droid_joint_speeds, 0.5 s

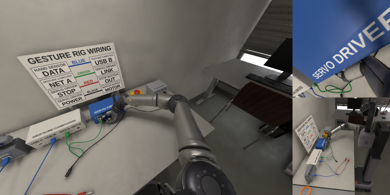R joints 87 39 78 83 129 46 -59, 556 20 42, 11 98 -13, -4 -13 -99, 8, tips 13 30 103, 18 51 105, 4 51 105, -9 36 47. Torso joints 679. Base. Camera 123 -44 557, 62 -37 -69, -51 -86 0

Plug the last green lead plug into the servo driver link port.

[0.00, -0.01, 0.00, -0.01, 0.00, 0.01, -0.01, 0.79, -0.010, -0.061, 0.025, 0.003, 0.039, 0.012, 0.000, 0.036, 0.013, 0.000, 0.000, 0.000, 0.000, 0.000, 0.000, 0.000]
